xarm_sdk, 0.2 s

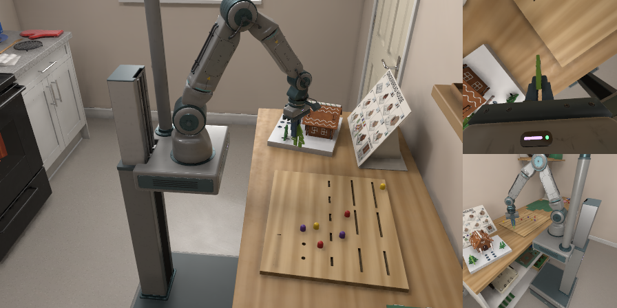R 432 150 160, 0 -1 -100, -61 -80 0, 6. Base. Camera 359 -1272 984, -10 83 -55, 99 11 -1
arm.set_servo_cartesian([432.1, 150.2, 160.4, 179.8, -0.2, -37.3])
arm.set_gripper_position(49)
base.move(0.0, 0.0, 0.0)

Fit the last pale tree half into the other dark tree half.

arm.set_servo_cartesian([416.4, 201.3, 165.3, 179.8, -0.2, -29.8])
arm.set_gripper_position(30)
